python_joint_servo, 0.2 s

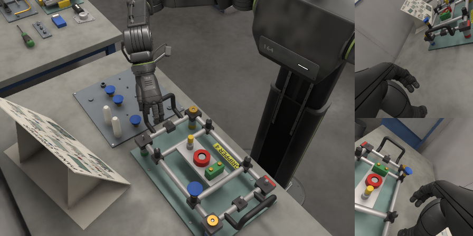R joints 67 60 -65 112 90 -62 -14, 486 -170 238, 1 0 -100, 47 88 0, 50, tips 12 8 105, 20 71 106, 5 71 106, -8 34 55, -18 33 50. L joints 118 91 -122 82 124 -69 -66, 435 507 234, 0 0 -100, -64 77 0, 32, tips 12 -17 104, 20 -61 106, 5 -62 105, -8 -34 55, -18 -33 50. Torso joints 830. Base. Camera 891 315 943, -47 -46 -76, -71 70 1
right.servo_j([1.174, 1.047, -1.137, 1.962, 1.567, -1.086, -0.252])
right.gripper.move(0.050)
right.move_thumb(0.012, 0.008, 0.105)
right.move_index(0.020, 0.071, 0.106)
right.move_middle(0.005, 0.071, 0.106)
right.move_ring(-0.008, 0.034, 0.055)
right.move_little(-0.018, 0.033, 0.050)
left.servo_j([2.068, 1.583, -2.126, 1.432, 2.159, -1.200, -1.153])
left.gripper.move(0.032)
left.move_thumb(0.012, -0.017, 0.104)
left.move_index(0.020, -0.061, 0.106)
left.move_middle(0.005, -0.062, 0.105)
left.move_ring(-0.008, -0.034, 0.055)
left.move_little(-0.018, -0.033, 0.050)
torso.move(0.830)
base.move(0.000, 0.000, 0.000)

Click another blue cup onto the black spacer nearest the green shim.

right.servo_j([1.097, 1.245, -1.092, 1.975, 1.697, -1.047, -0.417])
right.gripper.move(0.051)
right.move_thumb(0.013, 0.008, 0.105)
right.move_middle(0.005, 0.071, 0.105)
right.move_little(-0.017, 0.033, 0.049)
left.servo_j([2.068, 1.582, -2.126, 1.432, 2.158, -1.200, -1.152])
